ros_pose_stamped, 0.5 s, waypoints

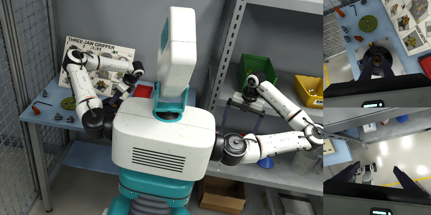R 349 -320 182, 0 0 -100, -34 -94 0, 128. L 501 308 94, 11 46 -88, 97 -24 0, 30. Base. Camera -704 -26 969, 81 5 -58, 15 -98 12
right_pose: {position: {x: 0.3490, y: -0.3201, z: 0.1818}, orientation: {x: 0.985, y: -0.171, z: -0.002, w: 0.001}}
right_gripper: {position: 0.1280}
left_pose: {position: {x: 0.5014, y: 0.3076, z: 0.0937}, orientation: {x: -0.763, y: -0.600, z: -0.190, w: 0.150}}
left_gripper: {position: 0.0304}
base: {forward: 0.0000, left: 0.0000, turn_left: 0.000}

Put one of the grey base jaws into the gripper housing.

right_pose: {position: {x: 0.3492, y: -0.3199, z: 0.1819}, orientation: {x: 0.985, y: -0.171, z: -0.002, w: 0.001}}
left_pose: {position: {x: 0.4910, y: 0.3270, z: 0.1277}, orientation: {x: -0.753, y: -0.625, z: -0.158, w: 0.129}}
left_gripper: {position: 0.0384}
